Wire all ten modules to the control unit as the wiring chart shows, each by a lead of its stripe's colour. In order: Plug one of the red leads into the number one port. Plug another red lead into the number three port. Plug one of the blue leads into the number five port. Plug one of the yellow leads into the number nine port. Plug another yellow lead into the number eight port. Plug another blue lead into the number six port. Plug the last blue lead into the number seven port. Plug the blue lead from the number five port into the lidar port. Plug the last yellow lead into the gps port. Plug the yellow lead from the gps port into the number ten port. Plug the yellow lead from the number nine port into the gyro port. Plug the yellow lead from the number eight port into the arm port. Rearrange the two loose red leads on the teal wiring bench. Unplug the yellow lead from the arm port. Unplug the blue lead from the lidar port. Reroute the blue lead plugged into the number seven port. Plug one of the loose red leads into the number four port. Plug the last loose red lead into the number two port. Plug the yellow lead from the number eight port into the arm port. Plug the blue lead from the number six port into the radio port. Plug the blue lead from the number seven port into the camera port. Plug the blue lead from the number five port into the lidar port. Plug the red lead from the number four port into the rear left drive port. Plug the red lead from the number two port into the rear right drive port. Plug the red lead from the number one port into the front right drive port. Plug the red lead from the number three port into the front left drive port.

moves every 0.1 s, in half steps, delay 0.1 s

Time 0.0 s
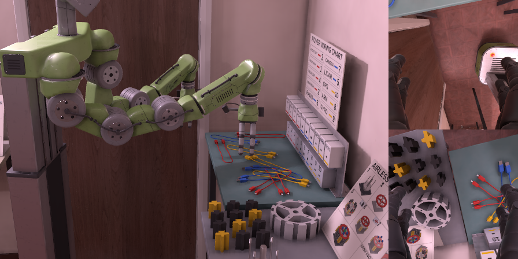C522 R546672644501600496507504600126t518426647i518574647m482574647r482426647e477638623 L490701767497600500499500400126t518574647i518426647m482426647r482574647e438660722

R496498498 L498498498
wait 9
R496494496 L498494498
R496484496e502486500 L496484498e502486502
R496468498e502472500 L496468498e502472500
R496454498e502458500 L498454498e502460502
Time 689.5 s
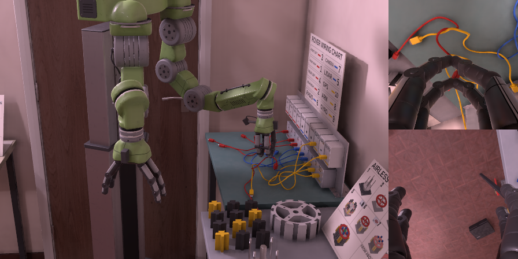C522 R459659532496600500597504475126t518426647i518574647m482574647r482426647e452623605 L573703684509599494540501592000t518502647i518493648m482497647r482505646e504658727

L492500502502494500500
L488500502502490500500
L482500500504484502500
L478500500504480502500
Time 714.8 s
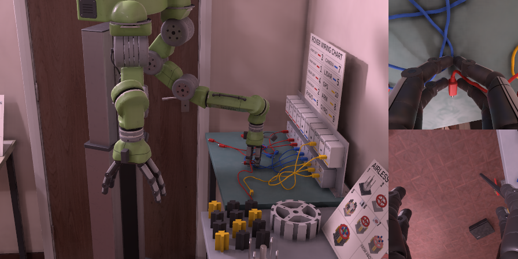C522 R459659532496600500597504475126t518426647i518574647m482574647r482426647e452623605 L560731716497600501483501401000t518506646i518494646m482487647r482512647e491650740

L500482502502502506500t500473481i500537471m500542471r500458470
L500476502504504508500t500474482r500459471
L498476502504504510500
L500476502504504510500i500537472
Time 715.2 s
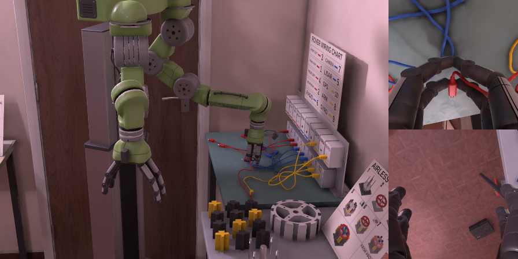C522 R459659532496600500597504475126t518426647i518574647m482574647r482426647e452623605 L560727716493600504481502402000t518504645i518495645m482488646r482510646e494648739

L500482502
L498490502500502504500
hold
hold
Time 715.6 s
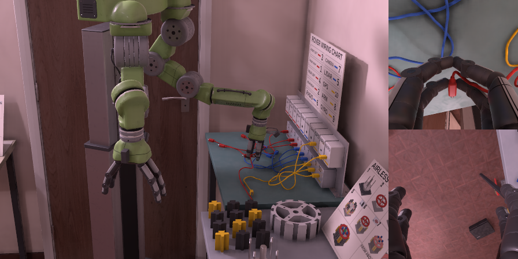C522 R460659532496600500597504475126t518426647i518574647m482574647r482426647e452623605 L560724716489599505479503402000t518504645i518495645m482488646r482510646e495647738

L500498502500502500500
L498498504
L498498504500504502500
L496500506498508504500
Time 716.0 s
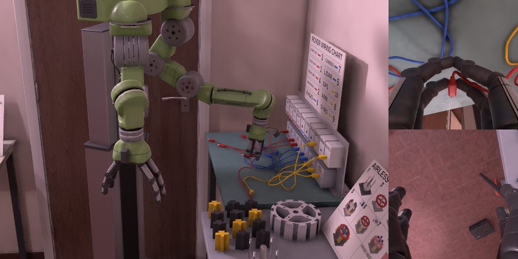C522 R459659532496600500597504475126t518426647i518574647m482574647r482426647e452623605 L559723716488599505478503402000t518504645i518495645m482488646r482510646e495647738

L494498506496510506500
L492498508498512506500
L492498508498516506500
L490498510496518508500
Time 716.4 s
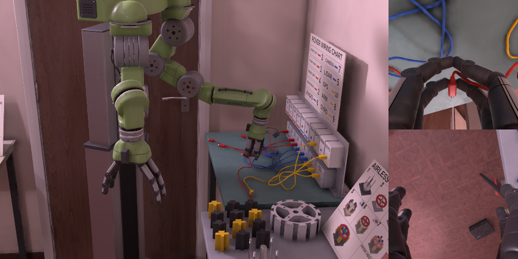C522 R459658532496600500597504475126t518426647i518574647m482574647r482426647e452623605 L558723717485599505470500405000t518504645i518495645m482488646r482510646e496647738

L490496512496520510500
L490496510496524512500
L488498512498526514500
L486498514498528514500
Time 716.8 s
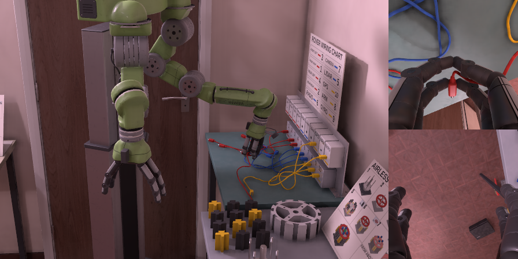C522 R459659532496600500597504475126t518426647i518574647m482574647r482426647e452623605 L555722720478597506455495411000t518504645i518495645m482488646r482510646e499646738

L484496518498532514500
L482496522496534514500
L481496528494534514500
L481498534492534512500
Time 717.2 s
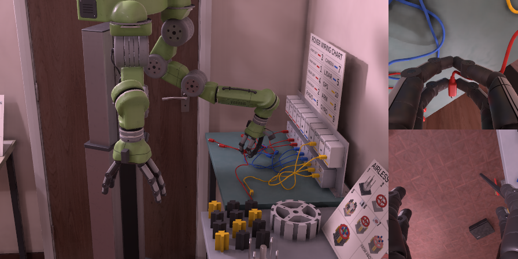C522 R459659532496600500597504475126t518426647i518574647m482574647r482426647e452623605 L551721725470595510436488424000t518504645i518495645m482488646r482510646e500646738

L483498542490534508500
L483498548488534508500
L483496552486534508500
L483496552484532508500
